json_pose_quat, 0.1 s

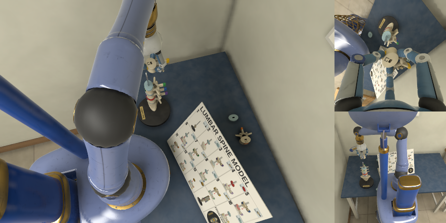R 253 325 384, 0 0 -100, 100 10 0, 35, tips 0 -22 146, 23 12 146, -25 13 146. Base. Camera 208 -142 1001, 8 41 -91, 97 -25 -3
{"arm": {"position": [0.253, 0.325, 0.384], "rotation": [0.002, 0.672, 0.741, 0.000], "gripper": 0.035, "thumb": [0.000, -0.022, 0.146], "index": [0.023, 0.012, 0.146], "middle": [-0.025, 0.013, 0.146]}, "base": [0.000, 0.000, 0.000]}

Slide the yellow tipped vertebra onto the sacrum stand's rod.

{"arm": {"position": [0.246, 0.326, 0.383], "rotation": [0.002, 0.701, 0.714, 0.000], "gripper": 0.020, "thumb": [0.000, -0.017, 0.143], "index": [0.013, 0.008, 0.142], "middle": [-0.013, 0.006, 0.142]}}
